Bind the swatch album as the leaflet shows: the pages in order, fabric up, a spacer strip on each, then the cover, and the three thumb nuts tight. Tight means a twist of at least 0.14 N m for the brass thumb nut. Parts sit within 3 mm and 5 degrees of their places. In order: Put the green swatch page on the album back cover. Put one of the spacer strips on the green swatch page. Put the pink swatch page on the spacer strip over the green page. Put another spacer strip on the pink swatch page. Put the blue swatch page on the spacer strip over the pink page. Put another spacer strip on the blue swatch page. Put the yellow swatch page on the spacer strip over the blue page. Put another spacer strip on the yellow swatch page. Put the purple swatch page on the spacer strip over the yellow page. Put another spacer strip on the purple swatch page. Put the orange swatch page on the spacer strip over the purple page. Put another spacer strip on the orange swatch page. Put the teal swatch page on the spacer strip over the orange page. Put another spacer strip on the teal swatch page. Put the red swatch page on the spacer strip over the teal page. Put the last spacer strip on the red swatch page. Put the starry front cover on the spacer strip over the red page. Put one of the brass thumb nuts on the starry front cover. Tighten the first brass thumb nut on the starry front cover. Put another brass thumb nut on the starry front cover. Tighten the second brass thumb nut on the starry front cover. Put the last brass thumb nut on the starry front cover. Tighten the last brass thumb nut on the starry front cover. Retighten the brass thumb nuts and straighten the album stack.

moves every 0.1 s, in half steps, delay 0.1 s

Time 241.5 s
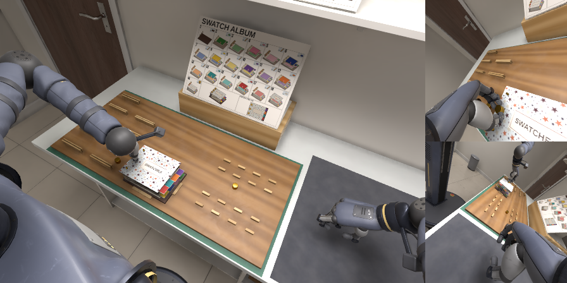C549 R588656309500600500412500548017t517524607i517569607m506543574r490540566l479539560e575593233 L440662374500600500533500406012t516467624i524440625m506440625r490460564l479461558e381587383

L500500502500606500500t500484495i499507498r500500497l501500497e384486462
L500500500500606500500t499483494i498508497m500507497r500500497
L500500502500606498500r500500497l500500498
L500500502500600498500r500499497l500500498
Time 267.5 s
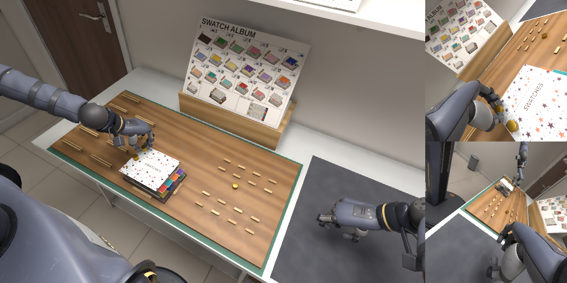C549 R588656309500600500412500548017t517524607i517569607m506543574r490540566l479539560e575592233 L445662384499600500417499444011t514467624i523441625m505441624r490457555l478458551e353578373

L500500500500540500500
L500502500500534500500
L500500500500534500500e527464508
L500500500500534500500t502484495i499507498e521480507
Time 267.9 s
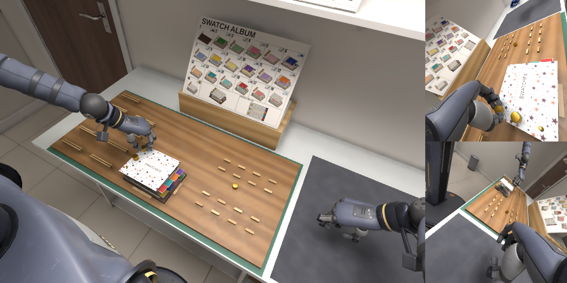C549 R588656309500600500412500548017t517524607i517569607m506543574r490540566l479539560e575592233 L445662384500600500403500476011t514467624i523441625m505441624r490457555l478458551e356569373

L502502502500536500500e503510504
L502502500500542500500e482546500
L500500500500548500500e474566497
L500500500500550500500e488564500
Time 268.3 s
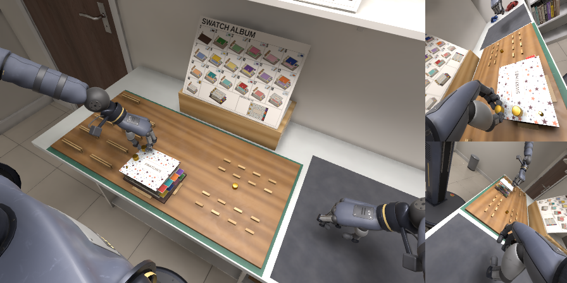C549 R588656309500600500412500548017t517524607i517569607m506543574r490540566l479539560e575592234 L445662384500600500400500503011t515468624i523441625m506442624r490457555l478458551e356571374

L500500500500552500500e497556504
L500502500500566500500
L500502500500590500500
L500502500500608500500
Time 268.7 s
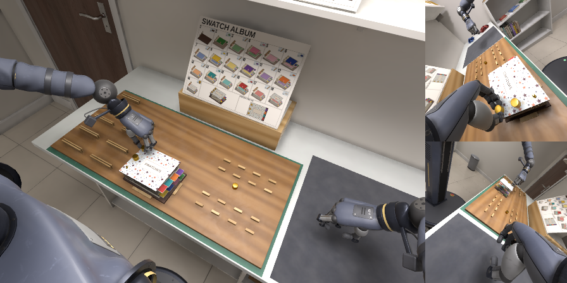C549 R588656309500600500412500548017t517524607i517569607m506543574r490540566l479539560e575592233 L445662384500600501410499543011t516468624i523441625m505442624r490457555l478458551e356582375

L500502500500612500500e588516534
L502500500500612500500
L502502498500614502500e600502525
L500502498502614502500t499483495i499508497m500506498
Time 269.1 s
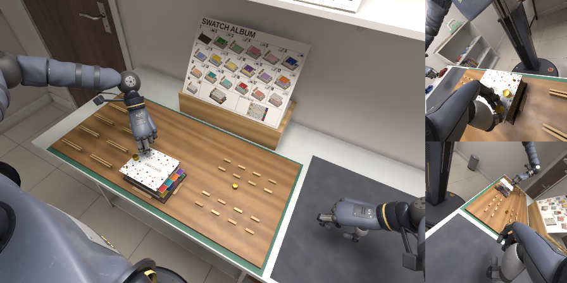C549 R588656309500600500412500548017t517524607i517569607m506543574r490540566l479539560e575591234 L445662384501600500469500595011t516468624i523441625m506442624r490457555l478458551e373586381

L500500500502614502500e589492512
L500502500502614502500e586478507
L500502498502614502500
L500500498502614502500e557482499
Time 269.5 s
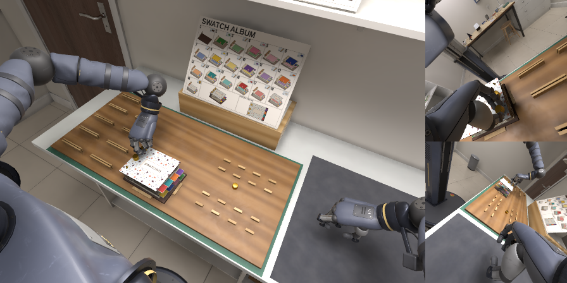C549 R588656309500600500412500548017t517524607i517569607m506543574r490540566l479539560e575591234 L445662384501600500560500580011t516468624i524441625m506442624r490457555l478458551e395583385

L500500500502614502500
L500500500502588502500e529480498
L500500500502544500500
hold
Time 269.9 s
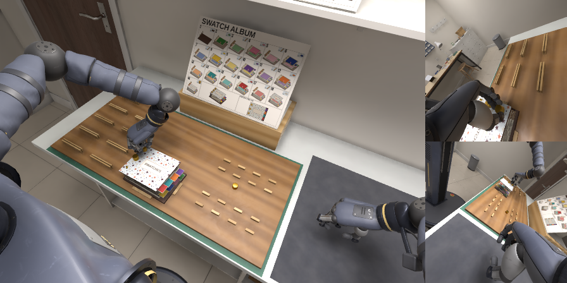C549 R588656309500600500412500548017t517524607i517569607m506543574r490540566l479539560e575592234 L445662384500600499597500526011t516467624i524441625m506442625r490457555l478458551e401581385

hold
hold
L498500500502504502500t499492498i499505499m500503499
L498498500t501500500i500499500m500501500
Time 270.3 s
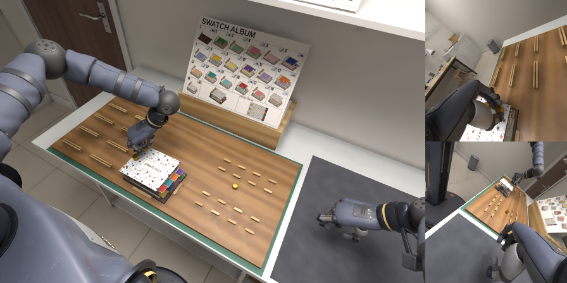C549 R588656309500600500412500548017t517524607i517569607m506543574r490540566l479539560e575592233 L446662384501600499598500521011t516467624i524440625m506441625r490457555l478458551e401580384

L500494500500490500500t500501500i500498500m500498500
L500494500500470498500t500502500i500497500m500497500
L498496500502444500500t500503500i500497500m500496500
L498498500500424500500t500504500i500496500m500496500r500501502l500501501e478510501
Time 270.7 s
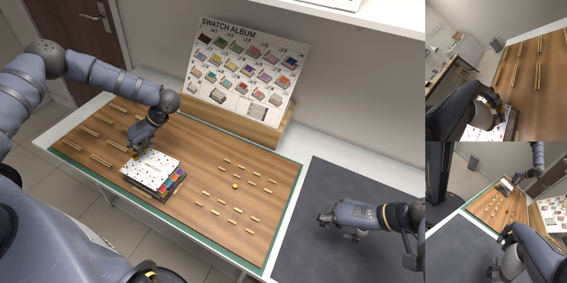C549 R588656309500600500412500548017t517524607i517569607m506543574r490540566l479539560e575592233 L446661384500600500596500529016t516469625i524438625m506439625r490457555l478458551e401580385

L498500500500410500500t499503500m500496500r500502506l501502505
L498500502500400500500t499501500r500501504l500502503e453512502
L500500500500396498500i499499500m501499500r500503504l501502505
L500500500500394498500r500501505l500501504e430506497
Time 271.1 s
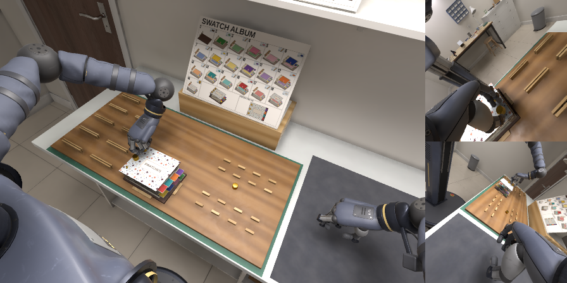C549 R588656309500600500412500548017t517524607i517569607m506543574r490540566l479539560e575592233 L445661384500600500558500581023t515473625i524434625m506435625r490459560l478460554e394583385

L500500500500394498500
L500498502500394500500r500499503e411502484
L500498502500394498500r500500502l501500502
L498500500500394498500e407494473
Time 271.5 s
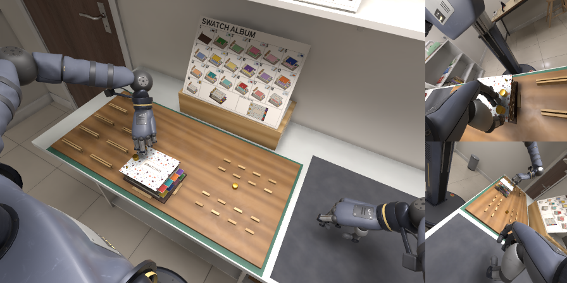C549 R588656309500600500412500548017t517524607i517569607m506543574r490540566l479539560e575592233 L446661384499600500483499598024t515473625i523434625m507434625r490460565l478461558e378584383

L498502498500394498500
Re500500498 L500500498500398498500e422484467
L500498498500408498500
L500498500502420498500
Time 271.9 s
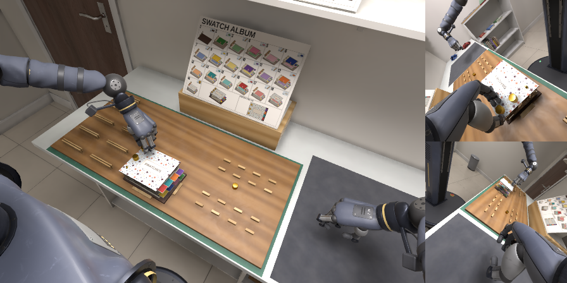C549 R588656309500600500412500548017t517524607i517569607m506543574r490540566l479539560e575592234 L445661384499600500418499557024t515473625i523434625m507434625r490460566l479461560e360582376

L502498500502428498500e470472482
L500500498500438500500
L500500498500444500500e483492490
L500500498500446500500e476522487
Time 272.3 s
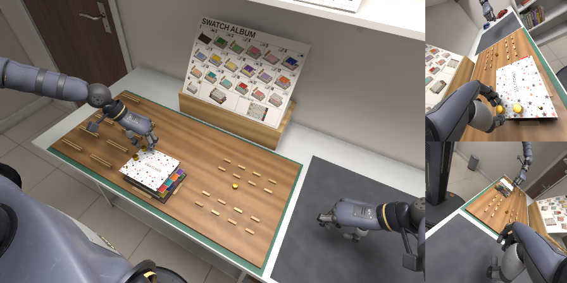C549 R588656309500600500412500548017t517524607i517569607m506543574r490540566l479539560e575592234 L445661384499600500400499506024t515473625i523434625m507434625r490460566l479461560e353577372

L500500498500446500500
L500500500500442500500
L500498502500438500500
L500500502500434500500
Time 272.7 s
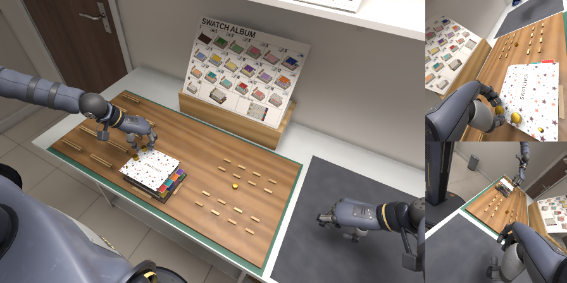C549 R588656309500600500412500548017t517524607i517569607m506543574r490540566l479539560e575592233 L445661384499600500406499465024t515473625i523434625m507434625r490460566l479461560e349582370

L502500500502422500500
L502498500502408500500
L502498502502398498500
L500500500502394500500e589528542
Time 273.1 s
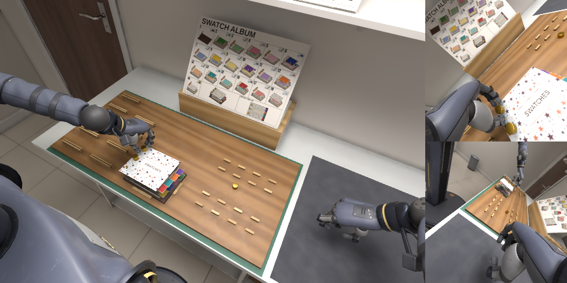C549 R588656309500600500412500548017t517524607i517569607m506543574r490540566l479539560e575592233 L445661384499600499441499419024t515473625i523434625m507434625r490460566l479461560e354588373

L500502500500394502500
L500502500500394502500e605534530
L500504498500402502500
L500504498500416502500e579514515
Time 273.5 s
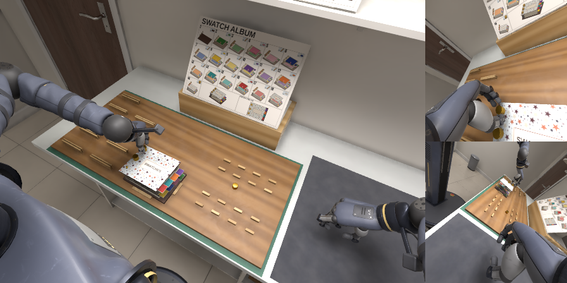C549 R588656309500600500412500548017t517524607i517569607m506543574r490540566l479539560e575592234 L445661384501600500516500401024t515473625i523434625m507434625r490460566l479461560e373595381

L500504500500436502500e563488512
L500502500500456502500e543478510
L500502498498476502500
L498500500
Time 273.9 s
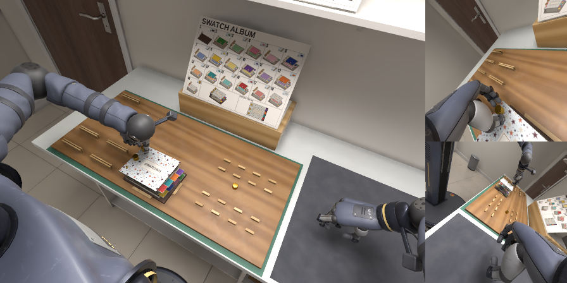C549 R588656309500600500412500548017t517524607i517569607m506543574r490540566l479539560e575592234 L445662384501600501561500421024t515473625i523434625m507434625r490460566l479461560e386595383

L498500500500498502500
hold
L500500500500500500500
Lt500497500i500502500m500501500
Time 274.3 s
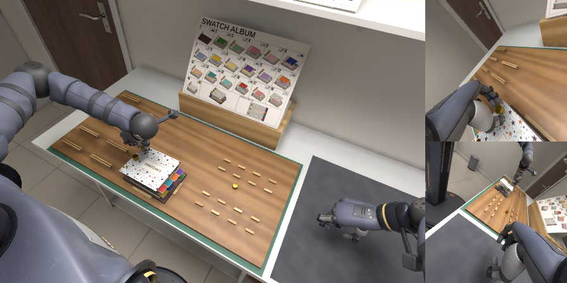C549 R588656309500600500412500548017t517524607i517569607m506543574r490540566l479539560e575592234 L445661384500600500564500423024t515473625i523434625m507434625r490460566l479461560e387595383

L500500500500490500500t500493500i500505500m500505500e512492502
L500502498500476500500i500505500e520482505
L500500498498480500500t500499499i500505500m500505500
L500500500500500500500t500500499i500505500m500505500
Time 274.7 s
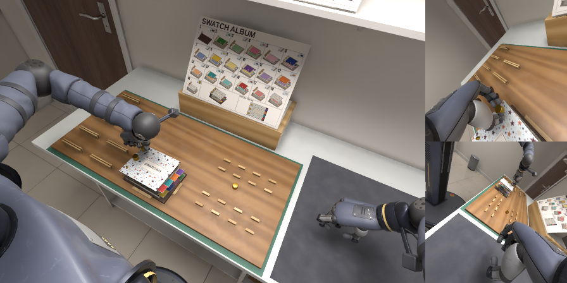C549 R588656309500600500412500548017t517524607i517569607m506543574r490540566l479539560e575592234 L445662384500600500570500429016t515469625i523438626m507438625r490460566l479461560e389593384

L500500502500526500500t500496499i500501500m500501500
L500500500500550500500t501488497i499503498m499503498r500500498l500500498e476476501
L500500500500576498500t502482495i499506497m499505497r500500497
L500498500500598500500t501482495m500506497r500500497l501500497
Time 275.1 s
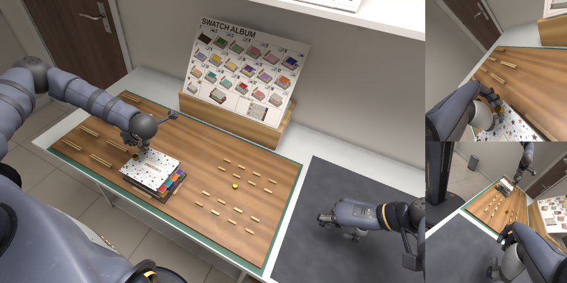C549 R588656309500600500412500548017t517524607i517569607m506543574r490540566l479539560e575592234 L445662384500600500552500414013t515467624i523439625m506440625r490460565l479461559e384589384

L500498502500608500500t501482495i499508498m500507497r500500497
L500498502500612498500t501482494r500500497l501500497
L500498500500612498500r500500497
Re500502500 L500500500500612500500m500508497r500500497l500500498e403476459
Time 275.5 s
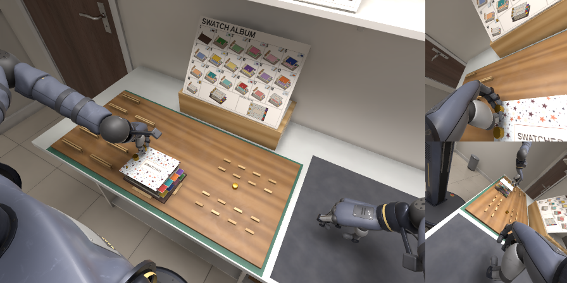C549 R588656309500600500412500548017t517524607i517569607m506543574r490540566l479539560e575592234 L445662384500600499484499401012t516466625i524440625m506440625r490460562l479461556e368585380

L502500502500604500500r500500497l500500498
L500500500498592498500
L500500500498582498500r500499498l500499498e480462485
L502500500498564498500
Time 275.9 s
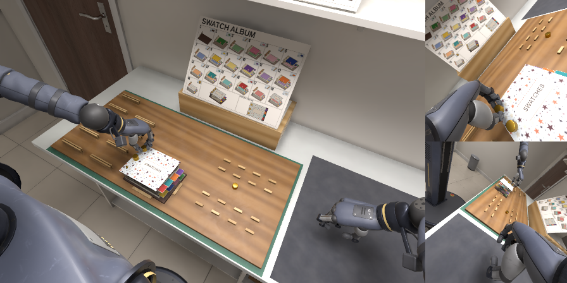C549 R588656309500600500412500548017t517524607i517569607m506543574r490540566l479539560e575592234 L445662384498600500420499440011t516466625i524440625m506439625r491460559l479461553e352580372

L502500500500548498500
L502500498500540498500t500483494r499499499l500499499
L502500500500538500500e527462508
L502500500500538500500e519482507
